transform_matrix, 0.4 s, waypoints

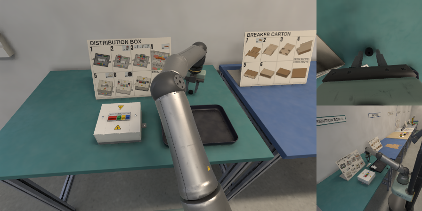R 663 -90 29, 0 -1 -100, -38 -92 1, 39. Base. Camera 14 144 547, 72 -5 -69, -8 -100 0
matrix: 0.923 -0.385 -0.003 0.663 -0.385 -0.923 -0.009 -0.090 0.000 0.009 -1.000 0.029; gripper: 0.039
base: 0.000 0.000 0.000

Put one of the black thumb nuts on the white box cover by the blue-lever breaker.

matrix: 0.922 -0.387 -0.001 0.663 -0.387 -0.922 -0.001 -0.090 -0.001 0.002 -1.000 0.024
base: 0.000 0.001 0.000
